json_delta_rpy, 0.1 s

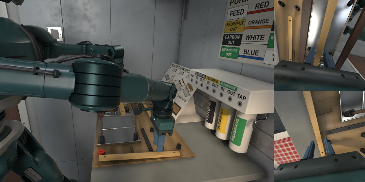R 538 -26 60, -4 0 -100, -7 100 0, 32. L 394 265 159, 5 1 -100, -100 -8 -5, 28. Base. Camera 398 -526 432, 11 95 -31, 99 -10 3

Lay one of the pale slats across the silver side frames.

{"right": {"position": {"x": 0.0, "y": 0.0, "z": -0.5}}, "left": {"grip": 0.27}}
